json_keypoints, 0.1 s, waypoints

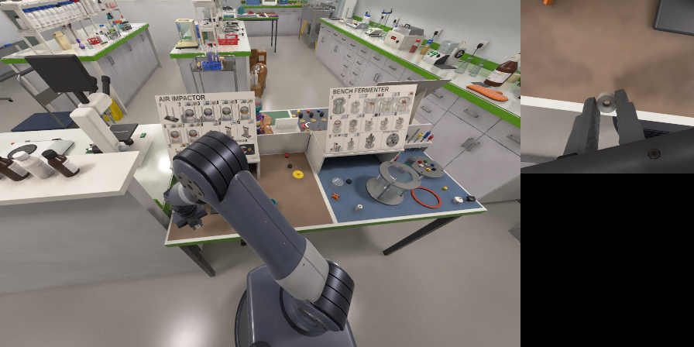R 360 376 59, 0 0 -100, 43 -90 0, 19. Base. Head -6 49. Camera 18 147 751, 65 -7 -75, -11 -99 0
{"arm": {"points": [359.9, 376.0, 178.6, 351.3, 393.8, 58.7, 367.9, 358.5, 58.6]}, "base": [0.0, 0.0, 0.000], "head": [-0.106, 0.855]}

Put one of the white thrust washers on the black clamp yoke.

{"arm": {"points": [358.5, 366.2, 218.6, 351.2, 381.7, 98.6, 365.9, 350.7, 98.6]}, "base": [-0.8, -0.2, 0.000], "head": [-0.109, 0.851]}
